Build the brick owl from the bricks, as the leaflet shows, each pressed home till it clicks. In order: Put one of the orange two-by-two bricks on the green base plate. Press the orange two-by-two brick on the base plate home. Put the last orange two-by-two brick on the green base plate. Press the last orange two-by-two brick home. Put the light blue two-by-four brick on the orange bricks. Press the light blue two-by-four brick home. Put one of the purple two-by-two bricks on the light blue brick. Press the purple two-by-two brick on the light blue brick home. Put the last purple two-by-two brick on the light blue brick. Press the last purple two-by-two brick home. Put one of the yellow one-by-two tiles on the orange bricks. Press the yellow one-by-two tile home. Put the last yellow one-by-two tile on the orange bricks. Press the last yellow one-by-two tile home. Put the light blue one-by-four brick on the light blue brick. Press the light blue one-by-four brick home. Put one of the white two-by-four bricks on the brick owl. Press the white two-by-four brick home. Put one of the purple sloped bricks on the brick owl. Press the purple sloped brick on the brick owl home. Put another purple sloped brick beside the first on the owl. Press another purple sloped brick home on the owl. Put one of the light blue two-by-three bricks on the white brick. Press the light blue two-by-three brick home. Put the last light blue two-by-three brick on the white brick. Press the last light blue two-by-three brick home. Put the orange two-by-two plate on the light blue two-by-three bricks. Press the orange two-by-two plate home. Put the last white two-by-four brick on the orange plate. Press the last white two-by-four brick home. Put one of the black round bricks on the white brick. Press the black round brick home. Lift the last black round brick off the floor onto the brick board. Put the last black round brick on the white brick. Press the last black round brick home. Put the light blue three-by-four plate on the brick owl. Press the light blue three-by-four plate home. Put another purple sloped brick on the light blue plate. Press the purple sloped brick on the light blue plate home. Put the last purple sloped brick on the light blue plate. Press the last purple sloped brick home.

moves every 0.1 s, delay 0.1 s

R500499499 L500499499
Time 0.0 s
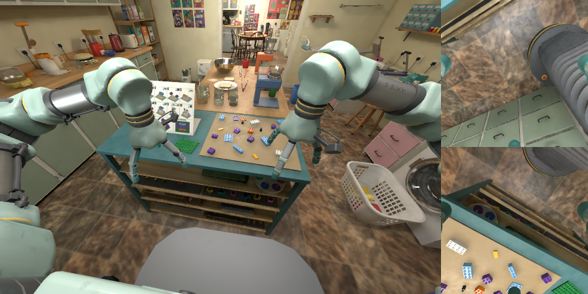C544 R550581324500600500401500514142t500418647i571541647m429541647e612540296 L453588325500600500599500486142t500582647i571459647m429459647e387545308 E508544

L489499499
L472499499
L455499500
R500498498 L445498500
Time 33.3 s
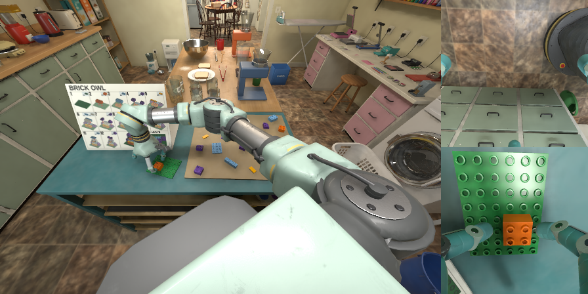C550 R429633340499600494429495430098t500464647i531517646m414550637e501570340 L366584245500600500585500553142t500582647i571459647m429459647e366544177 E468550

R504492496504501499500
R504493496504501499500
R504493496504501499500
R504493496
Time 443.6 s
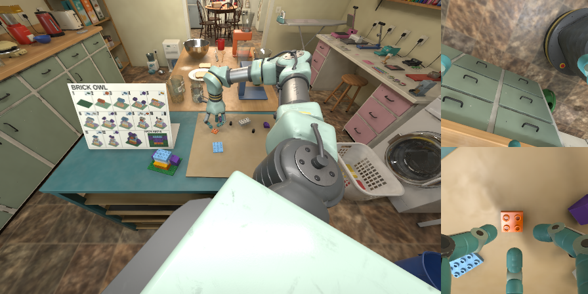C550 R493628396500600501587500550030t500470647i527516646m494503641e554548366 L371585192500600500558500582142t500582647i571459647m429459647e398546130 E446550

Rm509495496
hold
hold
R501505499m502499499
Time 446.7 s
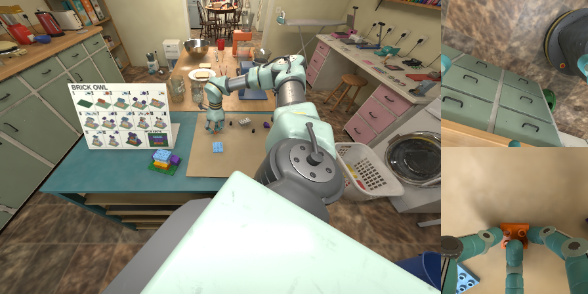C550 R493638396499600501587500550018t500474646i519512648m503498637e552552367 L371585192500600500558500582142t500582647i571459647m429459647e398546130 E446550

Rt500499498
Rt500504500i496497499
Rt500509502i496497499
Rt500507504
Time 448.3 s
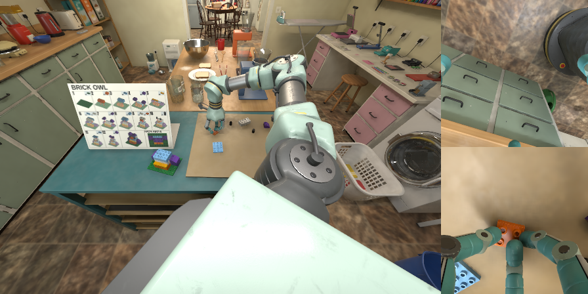C550 R493637395500600500587500550012t500477647i512510649m503498637e552551367 L371585192500600500558500582142t500582647i571459647m429459647e398546130 E446550

Rt500510496
Rt500490499i508504500
Rt500490498i507503499
Rt500490498i507503499
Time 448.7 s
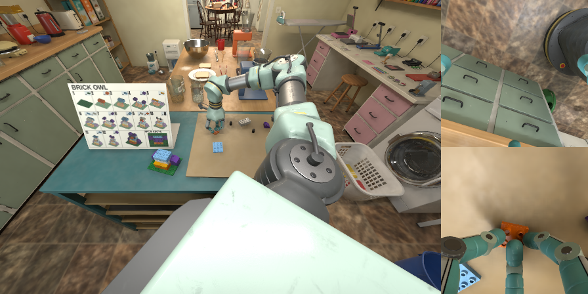C550 R493637395500600500587500550016t500476646i515513649m503498637e552551367 L371585192500600500558500582142t500582647i571459647m429459647e398546130 E446550

Rt500496500i508503499
Rt500501501i509502499
Rt500503502i509502499
Rt500503501
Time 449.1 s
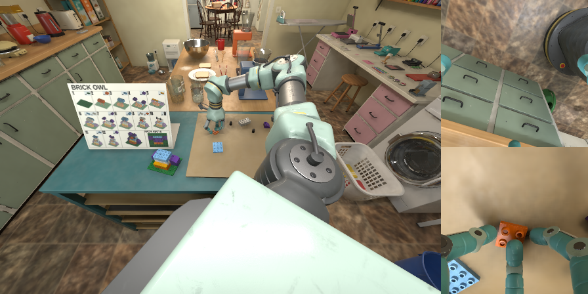C550 R493637395500600500587500550026t500471646i524516647m503498637e552551367 L371585192500600500558500582142t500582647i571459647m429459647e398546130 E446550

hold
Rt500501500
Rt500501500i501500500
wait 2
R500499498500504500500
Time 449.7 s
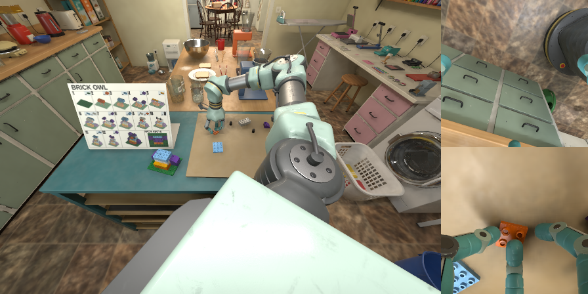C550 R493637395500600500587500550027t500474646i529517647m503498637e552551367 L371585192500600500558500582142t500582647i571459647m429459647e398546130 E446550

R500499496500509500500
R500499495500512500500
R500498495500513500500
R500498495500513500500
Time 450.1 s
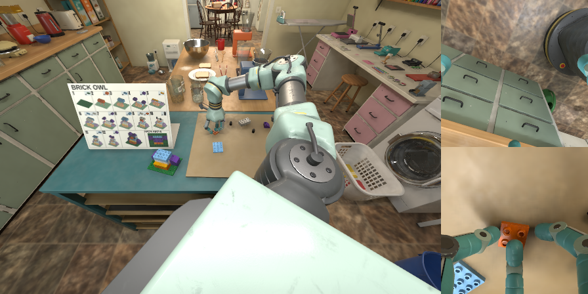C550 R493637394500600500592500540027t500474646i529517647m503498637e553552367 L371585192500600500558500582142t500582647i571459647m429459647e398546130 E446550

R500498496500513500500
R500499497
R500500498
R501501499500502500500
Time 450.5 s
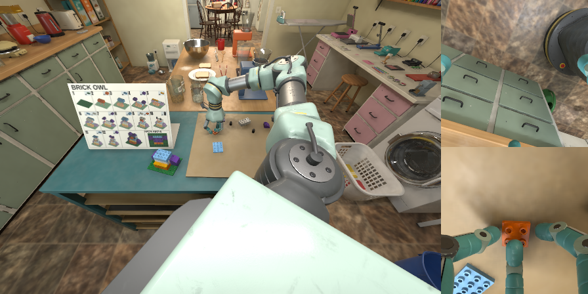C550 R493637393500600500595500530027t500474646i529517647m503498637e553552367 L371585192500600500558500582142t500582647i571459647m429459647e398546130 E446550

hold
hold
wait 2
Ri497498500
hold
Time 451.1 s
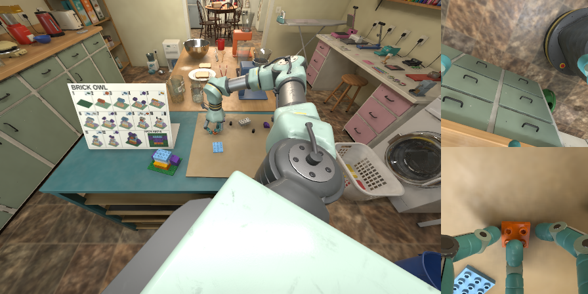C550 R493638393500600500596500529026t500474646i529517647m503498637e553552367 L371585192500600500558500582142t500582647i571459647m429459647e398546130 E446550

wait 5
R500498499
hold
hold
hold
R501500499500503500500
R501501499500506500500
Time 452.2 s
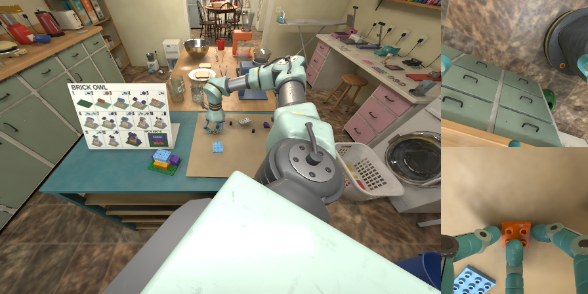C550 R493637393500600500596500529025t500473646i526515647m503498637e553552367 L371585192500600500558500582142t500582647i571459647m429459647e398546130 E446550

R501502499
R501502499
R501503499
R501503498
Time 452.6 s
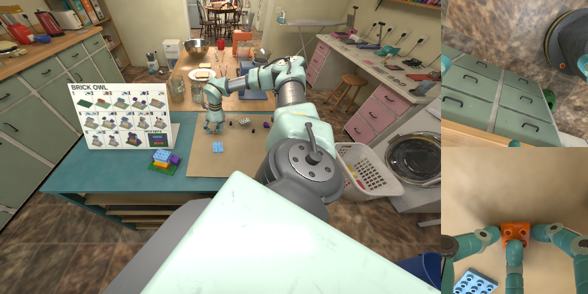C550 R493638393500600500597500524024t500474646i526515647m503498637e552552367 L371585192500600500558500582142t500582647i571459647m429459647e398546130 E446550

R501503498
hold
Ri500499500
Ri501498500
hold
Ri501497501
R502503499t500499501i501496501
hold
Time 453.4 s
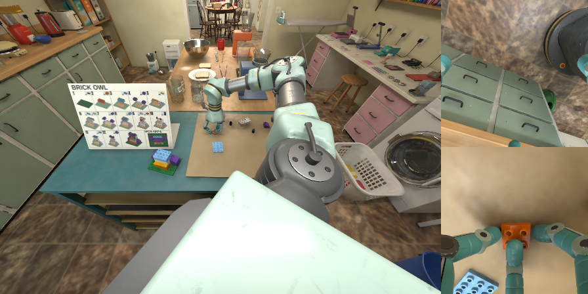C550 R492638394500600501597500524024t500474647i526515647m503498637e552552367 L371585192500600500558500582142t500582647i571459647m429459647e398546130 E446550

Ri494496500
Ri492495500
Rt500499500
Ri492496500
Ri492496500
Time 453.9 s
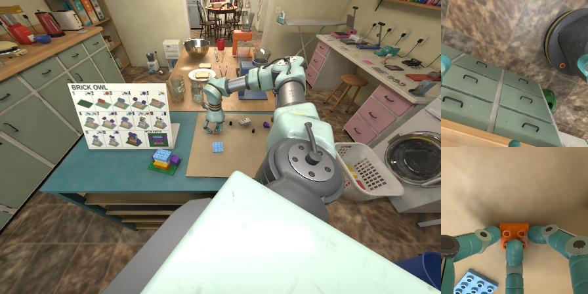C550 R492638394500600501597500524021t500473647i521512647m503498637e552552367 L371585193500600500558500582142t500582647i571459647m429459647e398546130 E446550

R502504497499500500500t500500499
R502504497t500501499i495497499
Rt500503499i497498498
Rt500504499i500498498
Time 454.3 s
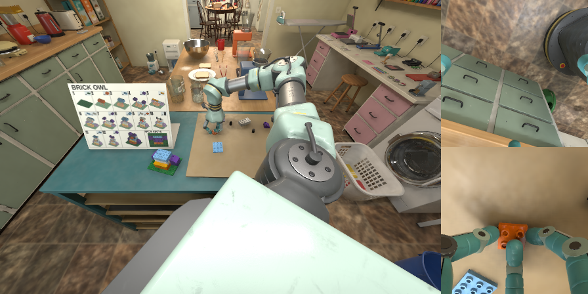C550 R492638394500600502597500524020t500473646i519512647m503498637e552552367 L371585192500600500558500582142t500582647i571459647m429459647e398546130 E446550

Rt500506499i502499498
Rt500506500i504500499
Ri505499500
Rt500503501i504498501
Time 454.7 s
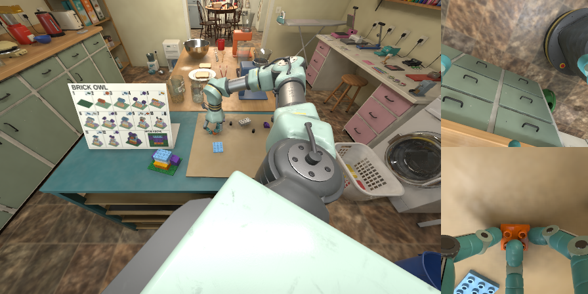C550 R492638394499600501597501524020t500476646i523513646m503498637e553552367 L371585192500600500558500582142t500582647i571459647m429459647e398546130 E446550

Rt500500501i501497502
Rt500498501i498497502
Rt500495500i494496501
Rt500494499i492498501
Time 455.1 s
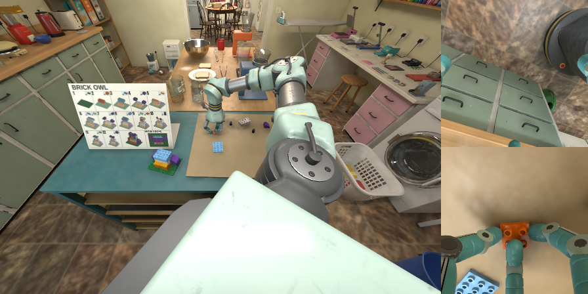C550 R492638394499600501597501524021t500474647i524511647m503498637e553552367 L371585192500600500558500582142t500582647i571459647m429459647e398546130 E446550

R502504498t500495498i491500501
Rt500498498i489502500
Rt500502500i486502498
Rt500503501i486501496
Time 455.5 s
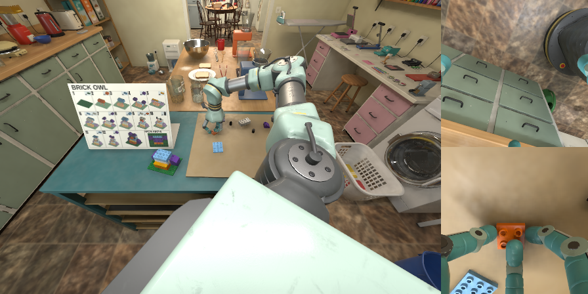C550 R492638394499600502597500524019t500470645i515511647m503498637e552552367 L371585192500600500558500582142t500582647i571459647m429459647e398546130 E446550

Rt500504501i491501496
Rt500507501i500499497
Rt500509501i509496499m499500501
Rt500510500i514494501
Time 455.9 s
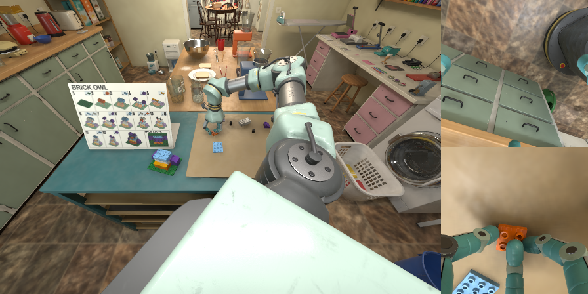C550 R492638394499600501597501524016t500473648i512513644m504498637e553552367 L371585192500600500558500582142t500582647i571459647m429459647e398546130 E446550

Rt500510498i517496502
Rt500508497i515495503
Rt500503496i508493503
Rt500496496i495493501
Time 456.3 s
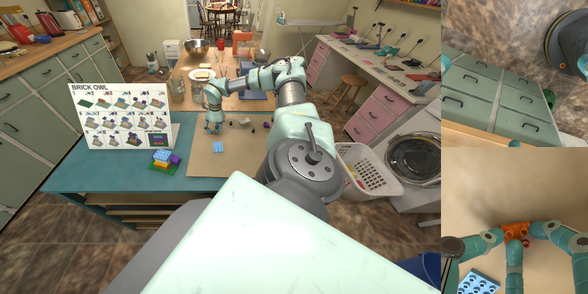C550 R492638394499600501597501524020t500479646i527510647m503498637e553552367 L371585192500600500558500582142t500582647i571459647m429459647e398546130 E446550

Rt500492497i494495501
Rt500490499
Rt500491502
Rt500499503
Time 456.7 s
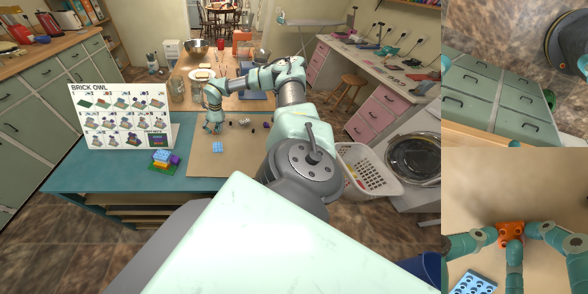C550 R492638394499600502597500524024t500468644i524507647m503498637e552552367 L371585193500600500558500582142t500582647i571459647m429459647e397546130 E446550

Rt500504503
Rt500506501
Rt500505500
Rt500506499
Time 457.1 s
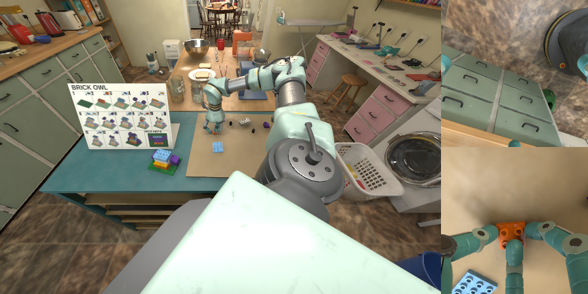C550 R492638394500600502597500524022t500472647i524508648m503498637e552552367 L371585192500600500558500582142t500582647i571459647m429459647e397546130 E446550

Rt500507499
R502504497t500507499i498497500
R502503497
R502501498t500504499
R502500498t500501499
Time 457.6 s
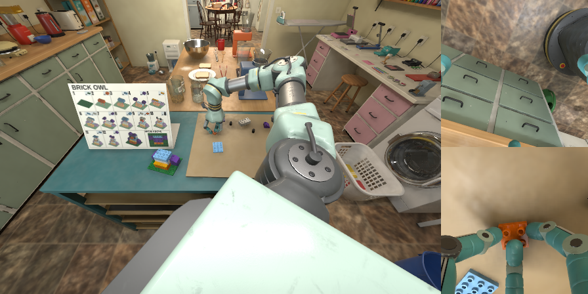C550 R492638394499600502597500524020t500477647i525509648m503498637e553552367 L371585192500600500558500582142t500582647i571459647m429459647e398546130 E446550

R502499498t500498499
R502497498t500496499i496496500
R502496498t500495499i496496500
R502495499t500496500i496496500
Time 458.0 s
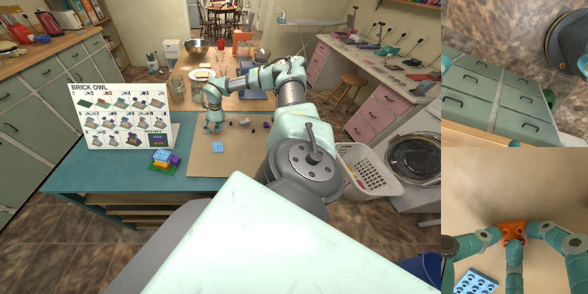C550 R492637393500600501597500524021t500473646i524507649m503498637e553552367 L371585192500600500558500582142t500582647i571459647m429459647e398546130 E446550

Rt500499500
R501496499t500502501i498498500
hold
Rt500502501i499499500
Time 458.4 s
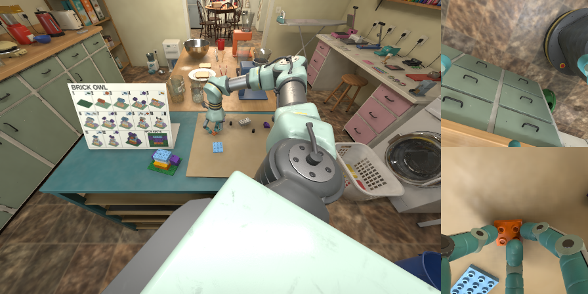C550 R493636393500600500597500524019t500472646i520503649m503498637e553552367 L371585192500600500558500582142t500582647i571459647m429459647e398546130 E446550

hold
hold
hold
Rt500502499
Rt500501500
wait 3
Rt500500499
Rt500501499
Rt500501498
Rt500499500
Rt500499501
hold
R501496499
R500490500500499500500
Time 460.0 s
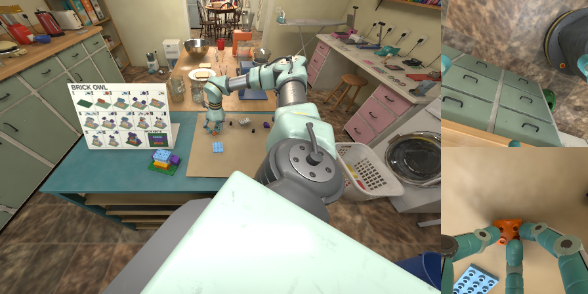C550 R493636393500600500597500524018t500474646i520503649m503498637e553552367 L371585192500600500558500582142t500582647i571459647m429459647e398546130 E446550

R500486500500495500500
R499486500500489500500
R499489500500484500500
R498492500500482500500
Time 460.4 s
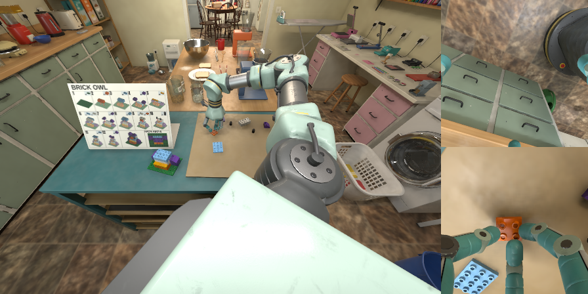C550 R493633393500600500595500530018t500473647i520503649m503498637e554551366 L371585192500600500558500582142t500582647i571459647m429459647e398546130 E446550

R497493500500481500500
R497494500500480500500
R497494500500480500500
R498494500500480500500
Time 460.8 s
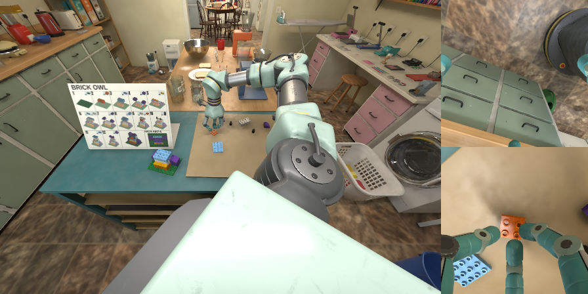C550 R491631394500600500587500550018t500473647i520503649m503498637e553550367 L371585192500600500558500582142t500582647i571459647m429459647e398546130 E446550

R498494500500480500500
R498494500500479500500e494494501
R498495500500482500500
hold
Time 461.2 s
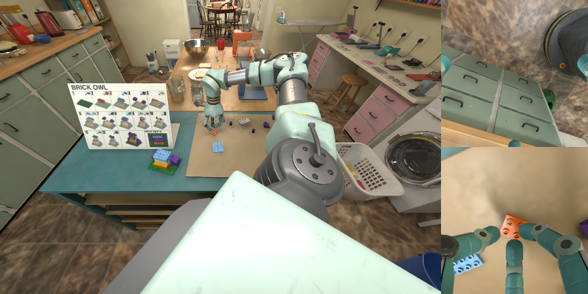C550 R491630394500600500574500567018t500473647i520503649m503498637e552549367 L371585192500600500558500582142t500582647i571459647m429459647e398546130 E446550

hold
hold
hold
hold
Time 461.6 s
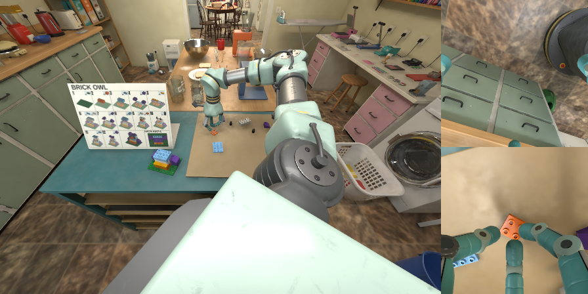C551 R494628389500600500571500571018t500473647i520503649m503498637e555547360 L370584191500600500560500580142t500582647i571459647m429459647e394544127 E446550

Rt500498501i502501501m498501502
Rt500486504i513510504m482510510
Rt500468505i532523504m458524515
Rt500458501i543532498m442534510
Rt500460496i538528494m445532500
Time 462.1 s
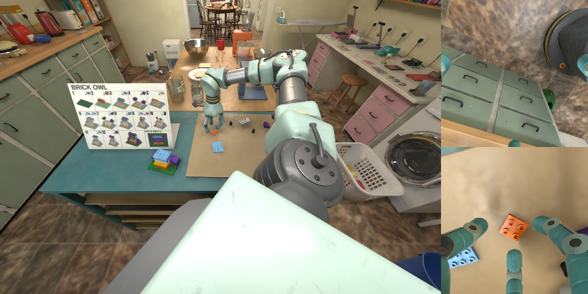C551 R494628389500600500571500571085t500442652i548524654m466520653e555547360 L370584190500600500560500580142t500582647i571459647m429459647e394544127 E446550

Rt500477495i523517493m463521494
Rt500489497
Rm493504497
hold
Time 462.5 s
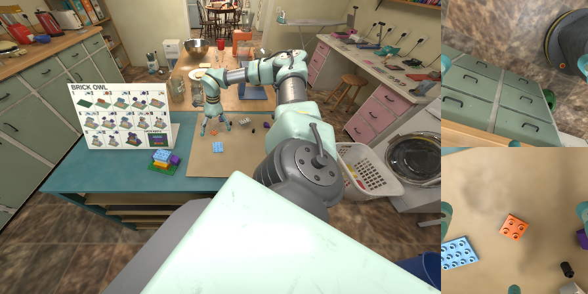C551 R494628389500600500571500571142t500418647i571540647m430540647e555547360 L370584190500600500560500580142t500582647i571459647m429459647e394544127 E446550

hold
R501500499t500509500i493497500m506497500
R501502499t500513500i489494500m510494500
R501504499i490495499m509495499
R500504499t500508499i491495499m508495499
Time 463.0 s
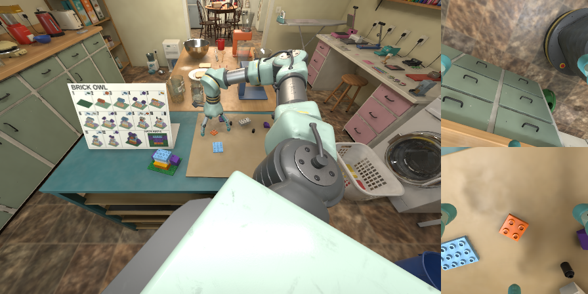C551 R494629389500600500571500571128t500428647i562536647m437536647e555547360 L370584190500600500560500580142t500582647i571459647m429459647e394544127 E446550

R500504499t500505500i490494500m509495500
R500504500t500505500i489493500m510494500
R501504500t500506500i489493500m510494500
R501504500t500507500i489494500m510494500
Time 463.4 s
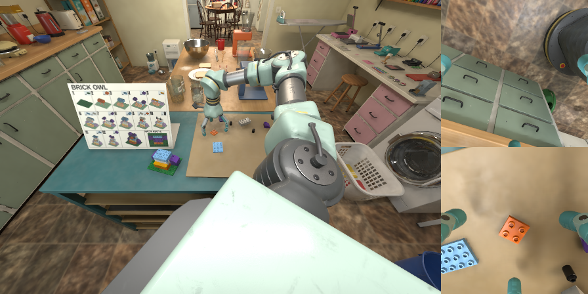C551 R494630389500600500571500571105t500436647i550529646m448530647e554548360 L370584190500600500560500580142t500582647i571459647m429459647e394544127 E446550

R501504499t500508500i489494499m510494500
R501504499t500508499i489494495m510494498
R501504499t500509499i490494491m510494494
R501504499t500509500i489493488m510494490
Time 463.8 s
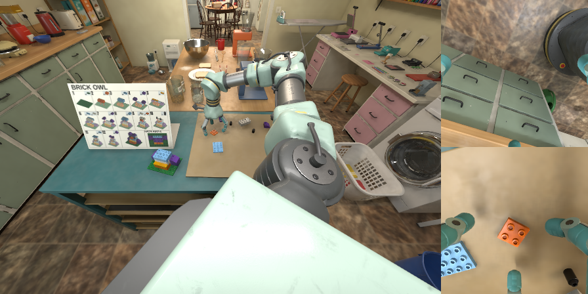C551 R494632389500600500571500571077t500446646i536521643m461522646e554548360 L370584190500600500560500580142t500582647i571459647m429459647e394544127 E446550

R500504499t500510499i490494491m511494488
R500504499t500512493i497498495m510494492
R500504499t500512490i498499499m504498496
R501504499t500512489i498499500m502499499
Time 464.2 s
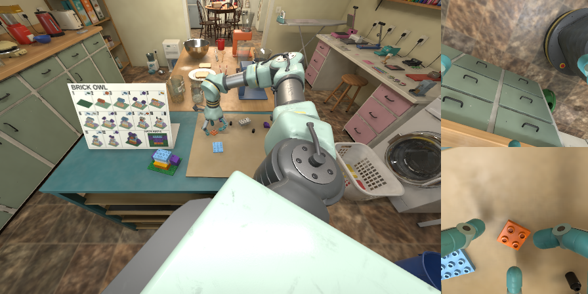C551 R494634389500600500571500571050t500460642i526515633m474515633e553549360 L370584190500600500560500580142t500582647i571459647m429459647e394544127 E446550

Rt500510493m502499500
Rt500505500i494497497m507496497
Rt500495504i499500500m501499500
Rt500499498
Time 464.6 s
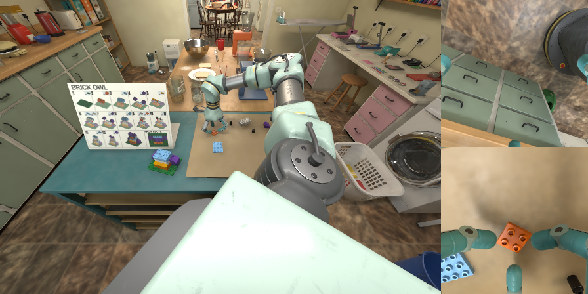C551 R494635389500600500571500571037t500471635i522513632m478512632e553549361 L370584190500600500560500580142t500582647i571459647m429459647e394544127 E446550

Rt500502496
Rm499501500
Rt500503499
hold
Rt500504500i498499500m502499500
R501501500t500503499i495497498m505497498
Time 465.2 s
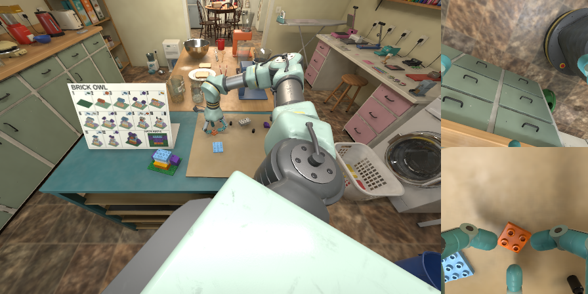C551 R494635389500600500571500571038t500473632i523514633m476513632e553549361 L370584190500600500560500580142t500582647i571459647m429459647e394544127 E446550

R501502500t500502500i498499500m502499500
R501503499500499500500t500503499i495497498m505498498
R501504499t500500501i501500501m499501501
R501504499
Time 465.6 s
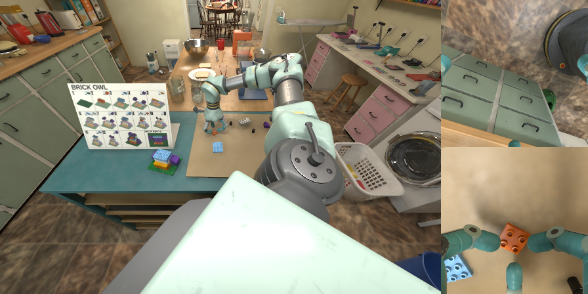C551 R494636389500600500571500571029t500476632i519511632m481511631e553550361 L370584191500600500560500580142t500582647i571459647m429459647e394544127 E446550

R501504499
R501503500
R500503500
hold
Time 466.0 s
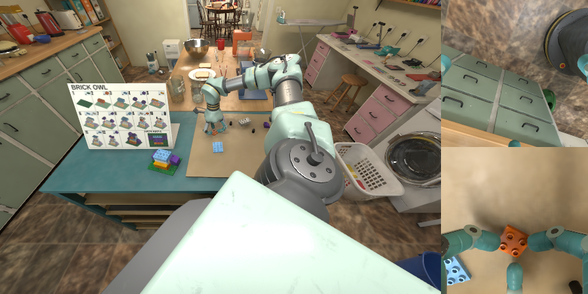C551 R494637389500600500570500571033t500475633i521512633m479513632e552550361 L370584190500600500560500580142t500582647i571459647m429459647e394544127 E446550

hold
R501499499
R501499499
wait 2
R501500499
hold
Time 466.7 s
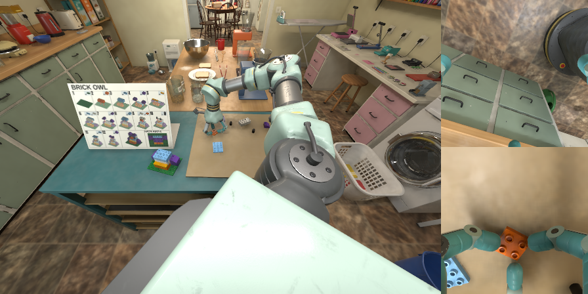C551 R494638389500600500570500571033t500475633i521512633m479513632e552550361 L370584190500600500560500580142t500582647i571459647m429459647e394544127 E446550

R501501499
R501501499
hold
hold
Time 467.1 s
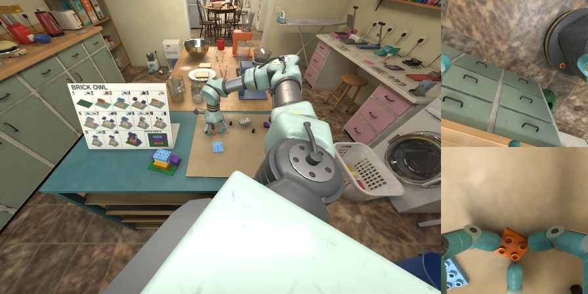C551 R494639389500600500570500571033t500475633i521512633m479513632e552551361 L370584190500600500560500580142t500582647i571459647m429459647e394544127 E446550

hold
Ri501501500
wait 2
R501499499
hold
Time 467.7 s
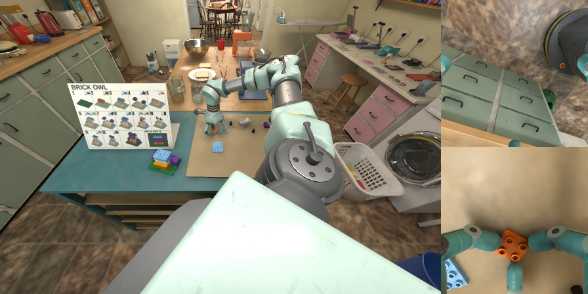C551 R494639389500600500570500571034t500475633i522513633m479513632e552551361 L370584191500600500560500580142t500582647i571459647m429459647e394544127 E446550

R501498499t500495500i504502500m496502500
R501496499
R501494499501502500500
R502494498501507500500m498501500
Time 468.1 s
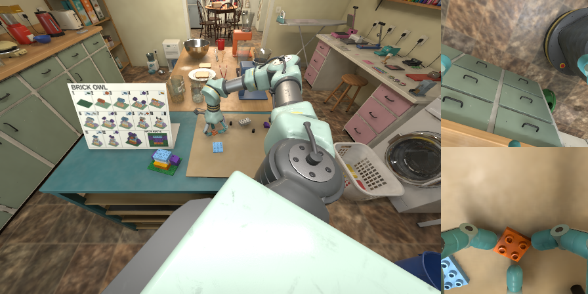C551 R494638389500600500570500571042t500471633i525514633m475514632e552551361 L370584190500600500560500580142t500582647i571459647m429459647e394544127 E446550

R502495497500513500500
R503496496500517500500
R503497496500519500500
R503498496500519500500
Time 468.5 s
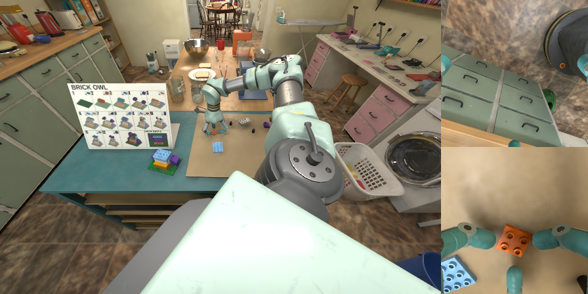C551 R495637388500600500581500559043t500470633i525515633m474515632e554550360 L370584191500600500560500580142t500582647i571459647m429459647e394544127 E446550

R503498496500519500500
R504498495500519500500
R504498495500519500500
R504498495500519500500
